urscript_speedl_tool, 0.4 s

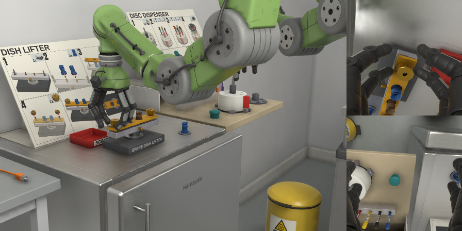R 215 250 1422, 0 100 0, -53 0 -85, 126, tips 18 -74 147, 18 74 147, -18 74 147, -18 -74 147. L -156 332 1134, 1 100 0, -93 1 37, 32, tips 19 24 147, 18 -24 147, -18 -24 146, -18 25 147. Base. Camera 422, 0 27 96, 100 -1 0

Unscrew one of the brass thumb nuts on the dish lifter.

speedl(in_tool([0.000, 0.000, 0.000, 0.00, 0.00, 0.00]), a=5) # right
rq_move(0) # right
set_thumb([0.000, 0.000, 0.000]) # right
set_index([0.000, 0.000, 0.000]) # right
set_middle([0.000, 0.000, 0.000]) # right
set_ring([0.000, 0.000, 0.000]) # right
speedl(in_tool([-0.011, 0.031, 0.000, -0.01, 0.01, 1.90]), a=5) # left
rq_move(191) # left
set_thumb([0.000, 0.000, 0.000]) # left
set_index([0.000, 0.000, 0.000]) # left
set_middle([0.000, 0.000, 0.000]) # left
set_ring([0.000, 0.000, 0.000]) # left
set_base([0.000, 0.000, 0.000])
